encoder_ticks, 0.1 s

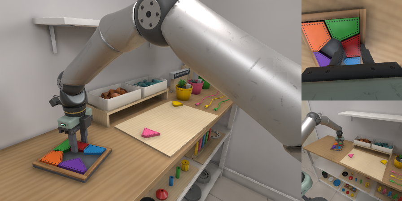R joints -5 53 -3 72 3 55 -19, 683 39 29, 0 0 -100, 36 -93 0, 42. Torso joints 500. Base. Camera 178 301 401, 57 -74 -36, -79 -62 3
1991,2654,2017,2865,2079,2673,1828,42,500,0,0,2048

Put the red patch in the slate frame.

1991,2654,2017,2865,2079,2673,1828,72,500,0,0,2048
